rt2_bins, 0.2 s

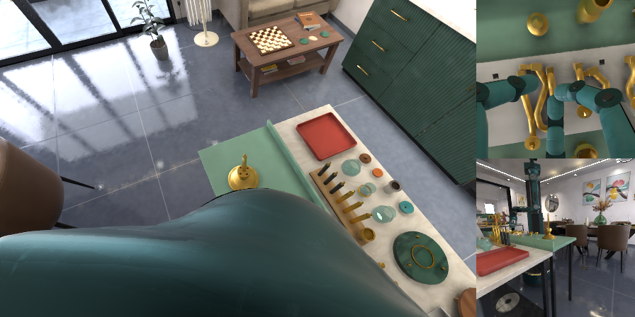R 139 -304 873, 8 -25 -96, -100 -6 -7, 14, tips 0 -30 149, 7 4 149, -7 4 149. Base. Camera 91 18 1700, 44 13 -89, 28 -96 0

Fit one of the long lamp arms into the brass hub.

0 137 135 126 131 119 103 230 128 125 130 129 129 129 127 129 129 128 128 128
